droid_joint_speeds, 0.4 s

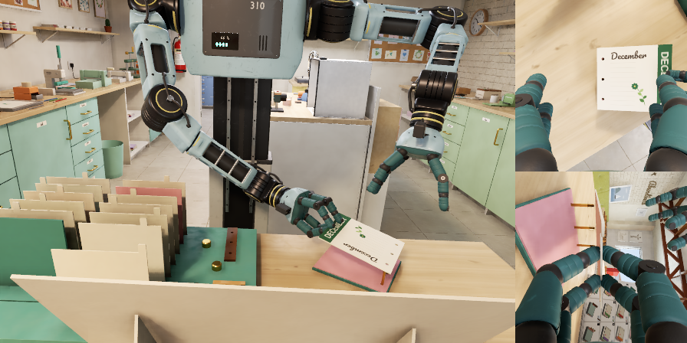R joints 36 -7 -118 59 -68 -53 128, 364 224 78, 67 73 -10, 5 10 99, 0, tips 19 -6 129, 19 5 131, -19 5 130, -19 -6 130. L joints 71 91 -98 118 -101 42 -94, 426 348 180, 36 -23 -91, -54 -84 0, 112, tips 18 66 131, 19 -66 131, -19 -66 131, -19 66 131. Torso joints 849. Base. Camera 1062 39 441, -94 2 -33, 0 100 4

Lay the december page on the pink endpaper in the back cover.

[0.03, -0.01, -0.05, 0.03, 0.09, -0.05, -0.01, 1.00, 0.000, 0.000, 0.000, 0.000, 0.000, 0.000, 0.000, 0.000, 0.000, 0.000, 0.000, 0.000, 0.00, 0.00, 0.00, 0.00, 0.00, 0.00, 0.00, 0.00, 0.000, 0.000, 0.000, 0.000, 0.000, 0.000, 0.000, 0.000, 0.000, 0.000, 0.000, 0.000, 0.000, 0.000, 0.000, 0.000]
